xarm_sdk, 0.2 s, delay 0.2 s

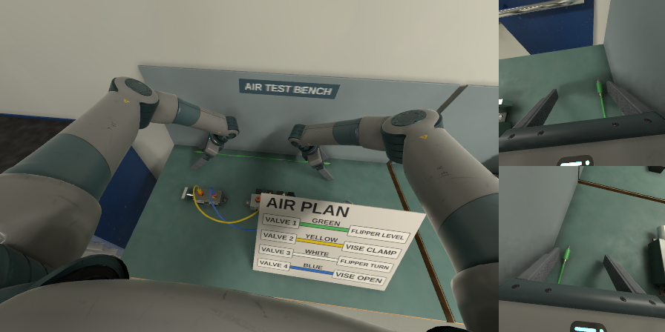R 695 -246 22, 10 -63 -77, -99 -16 0, 105. L 653 354 23, -4 64 -77, 100 7 0, 117. Base. Camera 131 14 726, 58 10 -80, 18 -98 0
right.set_servo_cartesian([694.5, -245.7, 22.3, 180.0, -40.0, -81.0])
right.set_gripper_position(696)
left.set_servo_cartesian([653.2, 354.2, 23.3, 179.9, -40.0, 94.1])
left.set_gripper_position(774)
base.move(0.0, 0.0, 0.0)

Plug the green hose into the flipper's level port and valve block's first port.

right.set_servo_cartesian([693.3, -241.4, 17.5, 179.7, -40.1, -80.9])
right.set_gripper_position(165)
left.set_servo_cartesian([653.1, 352.6, 18.3, 180.0, -40.0, 94.1])
left.set_gripper_position(242)
base.move(-0.1, 0.0, 0.0)
